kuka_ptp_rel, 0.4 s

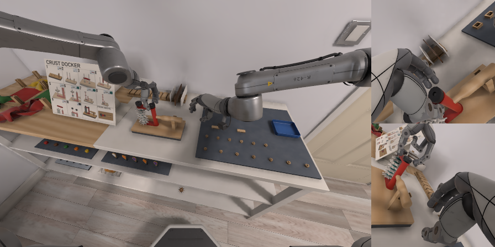R joints 94 64 -94 125 -151 32 -100, 577 -52 134, 31 28 -91, 66 62 42, 40, tips 14 23 134, 26 79 135, 7 79 136, -11 43 71. L joints 111 66 -111 106 -97 39 -129, 616 154 162, 0 -1 -100, -94 33 0, 40, tips 14 -23 134, 25 -78 135, 6 -79 135, -11 -43 71. Torso joints 631. Base. Head 0 46. Camera 136 1 531, 70 0 -72, 0 -100 0

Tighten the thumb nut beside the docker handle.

R: PTP_REL {A1 -0.36, A2 -0.14, A3 0.10, A4 -0.04, A5 -0.34, A6 0.11, A7 0.08}
R: GRIP(40.0)
L: PTP_REL {A1 4.69, A2 -11.12, A3 -1.45, A4 -1.32, A5 -3.21, A6 24.65, A7 45.62}
SET_torso({t1 2.1})
